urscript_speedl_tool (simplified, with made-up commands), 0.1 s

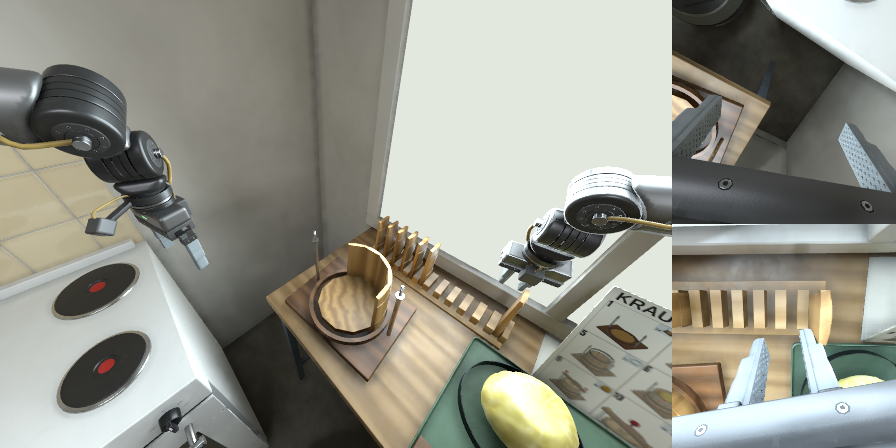R 445 463 352, 14 97 21, 83 1 -56, 30. L -325 341 338, 0 100 0, -87 0 50, 110. Base. Camera 684, 0 62 79, 100 0 0

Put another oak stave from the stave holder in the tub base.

right: speedl(in_tool([0.026, 0.107, 0.030, -0.10, -0.03, 0.52]), a=5)
right: rq_move(185)
left: speedl(in_tool([0.000, 0.000, 0.000, 0.00, 0.00, 0.00]), a=5)
left: rq_move(0)
set_base([0.000, 0.000, 0.00])
